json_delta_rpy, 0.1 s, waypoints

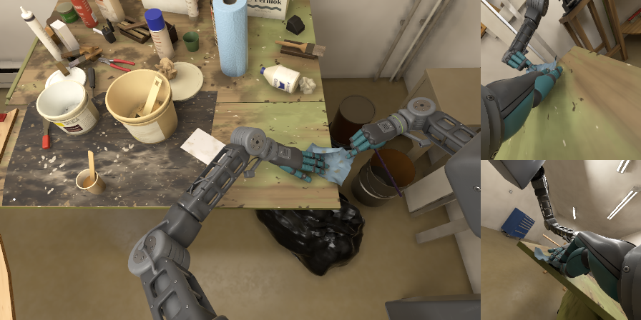R 503 -140 825, -17 66 -73, -20 71 68, 0, tips 8 51 120, 16 57 127, 6 45 63, -10 43 56. L 501 41 770, 7 -14 -99, 22 97 -13, 32, tips 56 -104 74, 25 -145 95, 5 -157 97, -18 -145 97. Base. Camera 145 215 1587, 46 -3 -89, -13 -99 -4

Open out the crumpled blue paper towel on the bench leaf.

{"right": {"position": {"x": -0.7, "y": -0.7, "z": 0.0}, "rotation": {"roll": -0.3, "pitch": -0.2, "yaw": -0.6}, "thumb": {"thumb_x": 11.3, "thumb_y": 27.1, "thumb_z": -16.4}, "index": {"index_x": 9.5, "index_y": -45.3, "index_z": -28.0}, "middle": {"middle_x": 0.0, "middle_y": -0.7, "middle_z": 0.3}, "ring": {"ring_x": 0.0, "ring_y": -0.5, "ring_z": 0.1}}, "left": {"position": {"x": -0.7, "y": -0.7, "z": 0.0}, "grip": 0.15, "thumb": {"thumb_x": 0.1, "thumb_y": 0.0, "thumb_z": 0.0}, "index": {"index_x": 7.2, "index_y": 14.1, "index_z": 13.2}, "middle": {"middle_x": 6.6, "middle_y": 32.9, "middle_z": 26.2}, "ring": {"ring_x": -0.1, "ring_y": -0.3, "ring_z": 0.9}}, "base": {"forward": 0.3, "left": -0.4, "turn_left": 0.0}}
